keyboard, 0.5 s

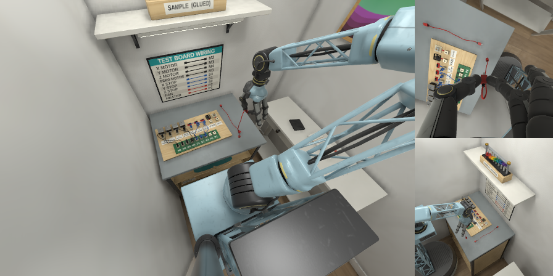R 229 571 554, -2 100 2, 65 3 -76, 9, tips 0 -17 175, 30 95 176, 0 15 178, -30 106 172. Base. Camera 900, 0 84 54, 100 0 0

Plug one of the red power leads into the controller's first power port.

> a58 f15 s43 e1 l1 x9
